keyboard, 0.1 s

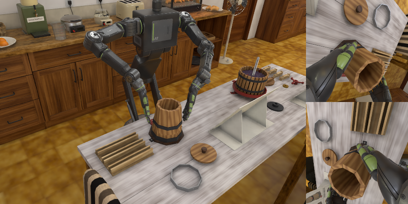R 64 746 1083, 94 33 -6, -33 88 -34, 30, tips 56 104 74, 27 143 96, 4 153 102, -17 145 97, -40 123 85. L 166 743 1110, -93 22 -30, -32 -89 34, 29, tips 55 -104 75, 27 -144 97, 5 -152 103, -18 -144 98, -40 -123 85. Base. Camera 1679, 2 55 83, 100 -4 0

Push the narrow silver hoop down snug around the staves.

R> x1 L> x1
